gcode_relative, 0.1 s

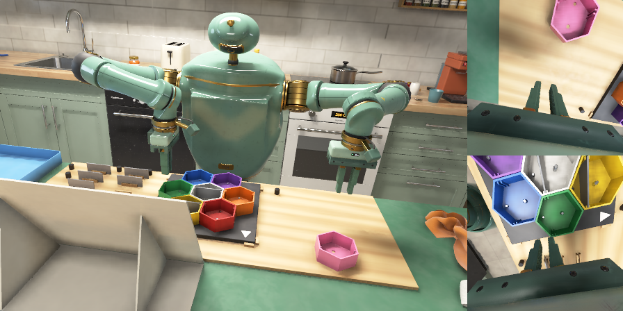R 480 -129 94, 1 1 -100, 100 1 1, 14. L 513 358 116, 0 0 -100, 1 -100 0, 18. Base. Camera 1271 144 531, -90 -9 -42, -13 99 6

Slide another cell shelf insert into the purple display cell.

T1 G91 G1 X-3.7 Y-23.3 Z-2.7 A0.0 B0.0 C0.0 S13.3
